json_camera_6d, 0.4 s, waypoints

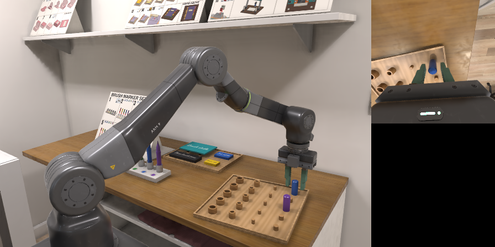R 366 202 1014, 4 96 27, 78 14 -61, 38. Base. Camera 529, -4 -96 -27
{"arm": {"position": [0.366, 0.202, 1.014], "rotation": [0.622, -0.237, 0.746, 0.782, 0.139, -0.607], "gripper": 0.038}, "base": [0.000, 0.000, 0.000]}

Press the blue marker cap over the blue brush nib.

{"arm": {"position": [0.364, 0.212, 1.016], "rotation": [0.626, -0.235, 0.743, 0.778, 0.137, -0.613], "gripper": 0.038}, "base": [0.000, 0.000, 0.000]}
